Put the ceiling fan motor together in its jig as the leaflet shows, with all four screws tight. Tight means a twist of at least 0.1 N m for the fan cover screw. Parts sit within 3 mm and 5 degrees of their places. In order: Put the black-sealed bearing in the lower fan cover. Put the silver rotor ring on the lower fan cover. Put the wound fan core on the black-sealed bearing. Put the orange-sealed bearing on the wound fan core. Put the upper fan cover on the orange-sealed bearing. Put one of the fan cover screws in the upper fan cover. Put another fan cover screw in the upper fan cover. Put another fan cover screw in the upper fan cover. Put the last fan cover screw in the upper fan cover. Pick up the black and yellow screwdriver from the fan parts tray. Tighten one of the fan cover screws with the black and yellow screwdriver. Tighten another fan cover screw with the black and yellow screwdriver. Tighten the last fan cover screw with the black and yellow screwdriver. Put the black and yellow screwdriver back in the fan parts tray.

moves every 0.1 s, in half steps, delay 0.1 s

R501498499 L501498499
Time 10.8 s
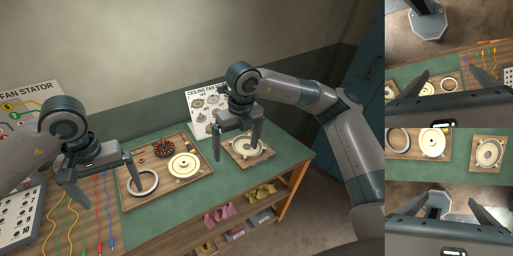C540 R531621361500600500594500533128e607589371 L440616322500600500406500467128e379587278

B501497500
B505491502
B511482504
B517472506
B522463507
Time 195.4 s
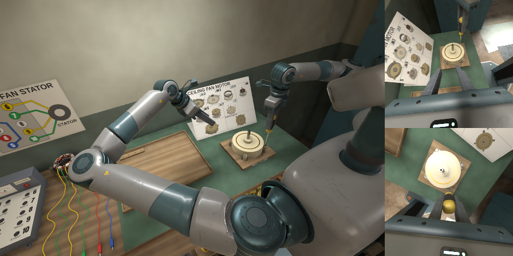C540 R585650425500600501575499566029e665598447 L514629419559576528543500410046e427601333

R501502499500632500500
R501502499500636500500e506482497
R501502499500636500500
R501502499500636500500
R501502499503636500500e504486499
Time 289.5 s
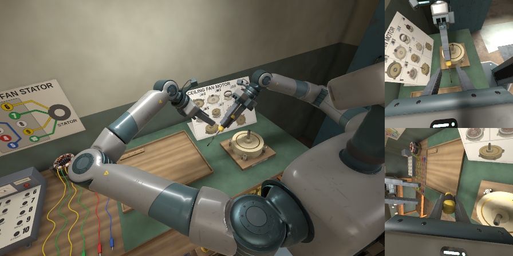C540 R530645428436571471564571530029e653628447 L514629419559576528543500410046e427601333

L531540512
L549564520501502501500
L557574526
L559572525
L553566522e523530542
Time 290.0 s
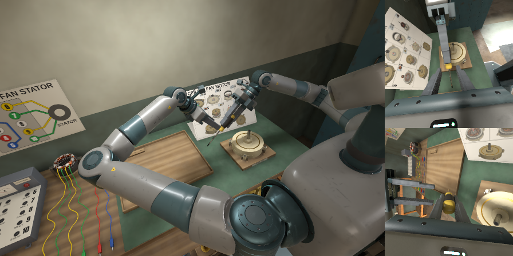C540 R530645428436571471564570530029e653628447 L521640423558576527542501409046e429605339

R502498496 L542550516
L532538511
L518520505
hold
hold
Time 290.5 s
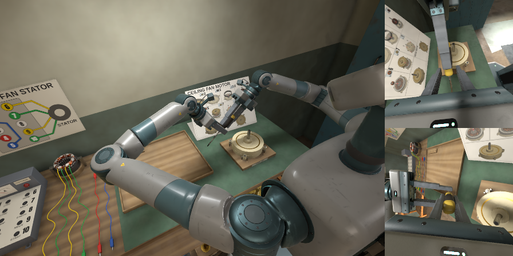C540 R530645427436571471564570530029e653628447 L529650426558576528542501409046e433610345

hold
L500498500500500500460
L500498500500500500460
L501498499500500500471
hold
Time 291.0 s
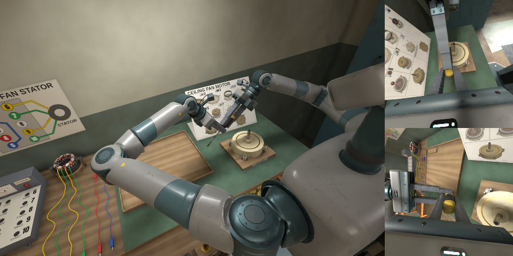C540 R530645427436571471564571530029e653628447 L529650426558576528542501409026e433610345

hold
hold
R500498500500500500523
hold
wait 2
R513486502 L496502496
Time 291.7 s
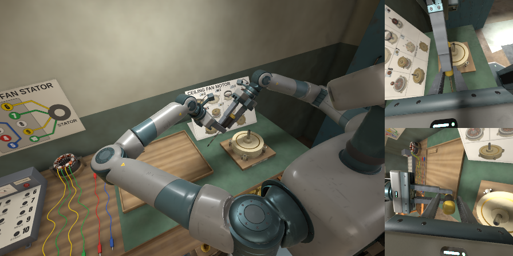C540 R530645428436571471564571530052e653628447 L529650426558576528542501409026e433610345

R534464513 L488512492
R557438523 L475524491
R574422530 L459534491
R587424529 L446538498504508507500
R600442525500498500500 L435536509512524522500
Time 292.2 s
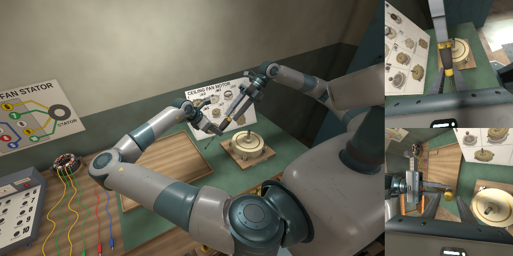C540 R540635432436571471564571530052e659623447 L524654425558576528542501409026e431613342

R613468518e596478471 L431532517519540535500
R621490513e608492460 L433526524520552542500
R621504507e611500452 L437522529520556545500
R615510503e598504450 L437516532518560543500
R598510502e587498452 L435514533517560542500
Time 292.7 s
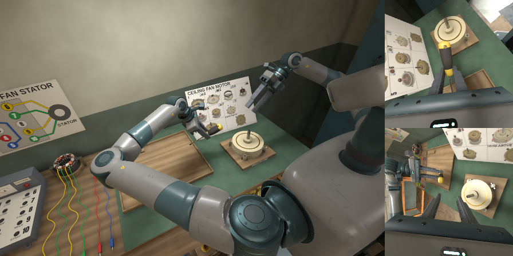C540 R564630436435571471564571530052e680619440 L510661430546587521508520402026e432613344

R578508501e565496461 L434514532514562542500
R552506500 L435514533513564540500
R528502498 L435512533509564539500
L437516532506566536500
L437518532503566535500e534480548
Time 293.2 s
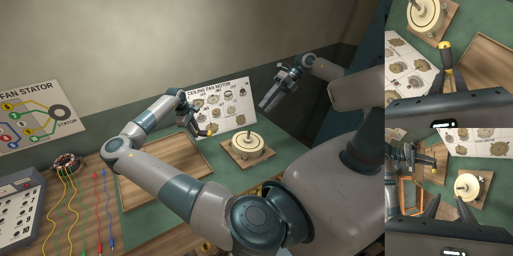C540 R578632437436571471564571530052e695619432 L496665437527596512456523413026e438608353

L440526529502568534500e538484549
L442534526499568534500e538490547
L450548522496564531500e538502544
L458562517495556527500
L470574512496542520500
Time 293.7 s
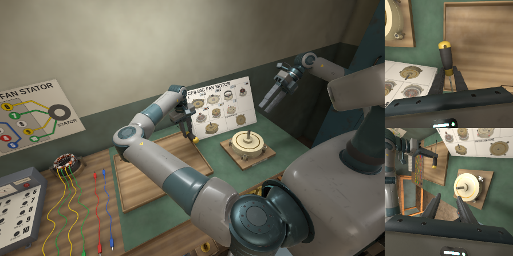C540 R578632437436571471564571530052e695618432 L483672444507600502416507446026e445605362

L483582505497524511500
L490580501
L496572498
L499556499
L500542497
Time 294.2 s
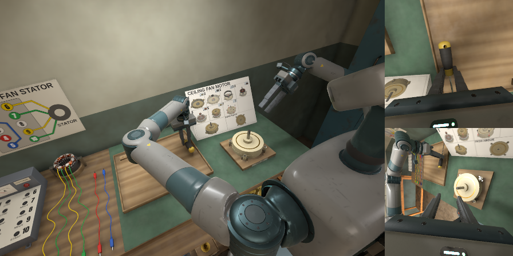C540 R578632437436571471564571530052e695618432 L480689445500600499409500459026e449612366

L501524499
hold
L500502497
hold
hold
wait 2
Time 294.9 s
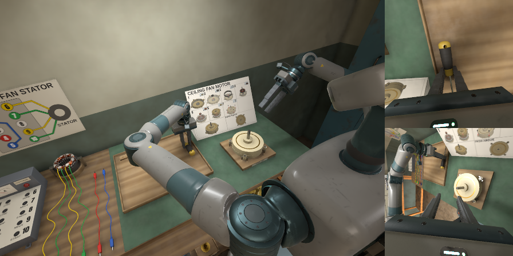C540 R578632437436571471564571530052e695618432 L480694445500600500409500459026e449616366

R497498497
R496498496
hold
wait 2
L497496497500500500514
L497496497500500500511
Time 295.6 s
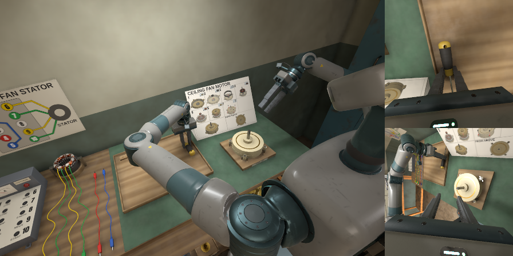C540 R578632436436571471564571530052e695618432 L480694445500600500409500459026e449616366

L500494497
L500476497
L500448497
L500414494
L503390489
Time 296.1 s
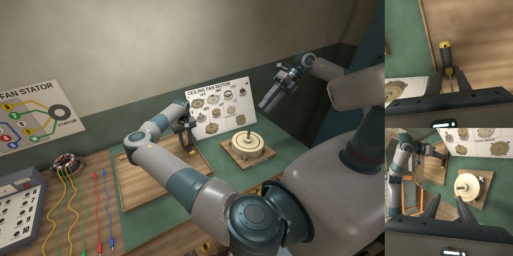C540 R578632436436571471564571530052e695618432 L480691445500600500409500459037e449614366

L509386478
L513394466
L514416462500500500500
L513436466
L509462478
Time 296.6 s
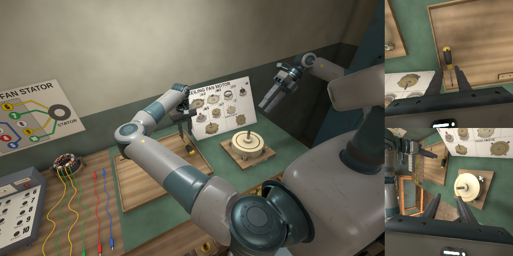C540 R578632436436571471564571530052e695618432 L482668441500600500409500459037e446602363

R499498499
hold
hold
hold
hold
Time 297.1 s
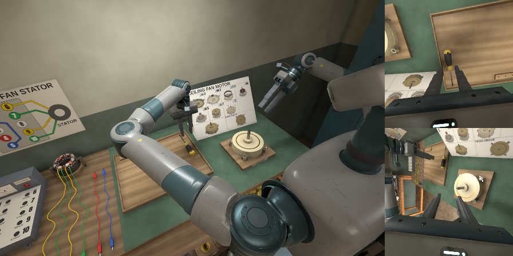C540 R577632437436571471564571530052e694618432 L483664438500600500409500459037e445600362

hold
hold
hold
hold
hold
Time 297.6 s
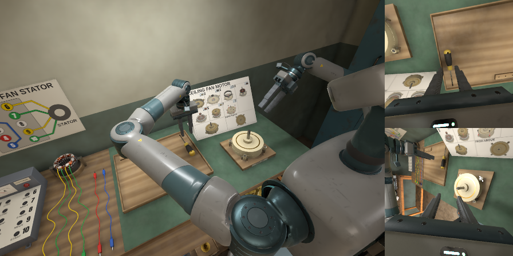C540 R578632437436571471564571530052e694618432 L483664438500600500409500459037e445600362

hold
hold
hold
hold
hold
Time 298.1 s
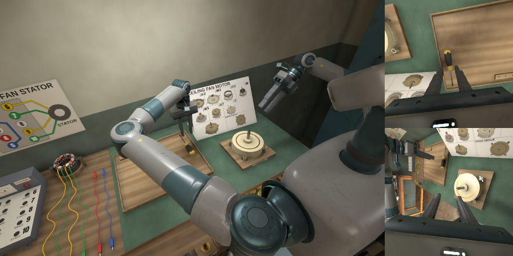C540 R578632437436571471564571530052e694618432 L483664438500600500409500459037e445600362

done
